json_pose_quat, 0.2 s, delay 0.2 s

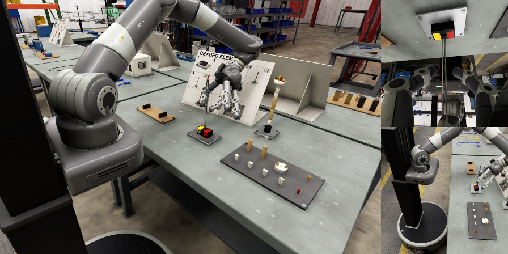R 524 36 147, -71 3 -71, -9 -99 5, 32, tips 0 -29 175, 30 124 157, 0 26 178, -30 120 161. Camera -52 -535 504, 56 66 -50, 77 -64 2
{"arm": {"position": [0.524, 0.036, 0.147], "rotation": [0.007, 0.922, -0.054, -0.384], "gripper": 0.032, "thumb": [0.000, -0.029, 0.175], "index": [0.030, 0.124, 0.157], "middle": [0.000, 0.026, 0.178], "ring": [-0.030, 0.120, 0.161]}}

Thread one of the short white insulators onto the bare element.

{"arm": {"position": [0.544, 0.036, 0.163], "rotation": [0.006, 0.922, -0.055, -0.384], "index": [0.030, 0.124, 0.158], "ring": [-0.030, 0.123, 0.158]}}
